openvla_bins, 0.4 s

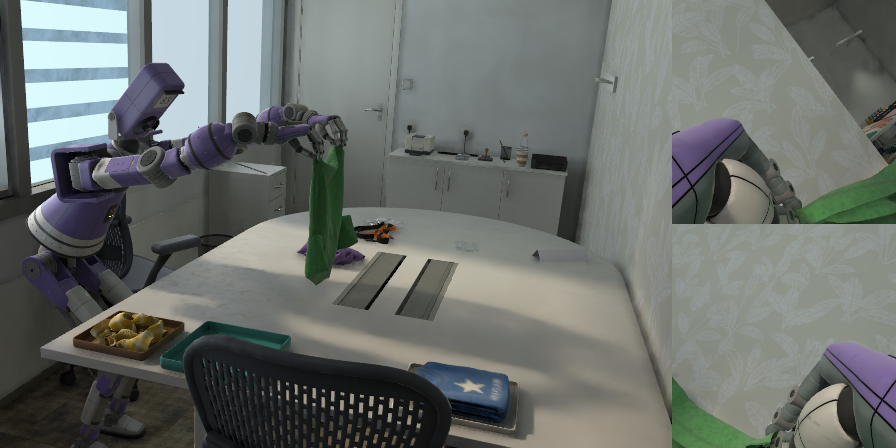R -55 -195 1920, 61 71 36, 75 -66 1, 0, tips 13 41 124, 22 51 126, 3 50 125, -13 47 122. L 7 -255 2157, 46 86 -23, -59 49 64, 0, tips 15 -42 125, 22 -53 126, 4 -48 125, -12 -47 121. Base. Camera 782, 6 -96 -26

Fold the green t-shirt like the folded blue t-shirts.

129 131 126 126 131 132 1 128 128 128 128 128 128 128 128 128 128 128 128 129 130 130 130 126 131 0 128 128 128 128 128 128 128 128 128 128 128 128 128 128 128
